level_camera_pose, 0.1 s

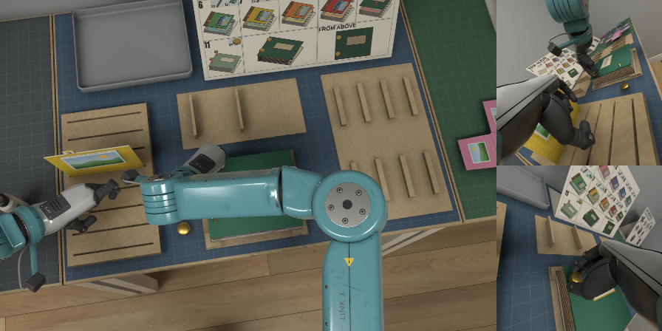R -77 922 268, 0 100 0, 58 0 81, 16, tips 16 30 124, 24 61 125, 7 62 125. L -266 898 197, 30 94 16, -67 33 -67, 27, tips 16 -18 107, 16 -77 107, 6 -43 74. Base. Camera 979, 0 95 30, 100 0 0
R481731317500600500558500581016t500500500i500500500m500500500 L434724299530594516433533433027t500500500i500500500m500500500 B500500500

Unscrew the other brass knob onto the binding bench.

R481730317500600500529500596002t501515495i499493498m499491496 Lt500501500
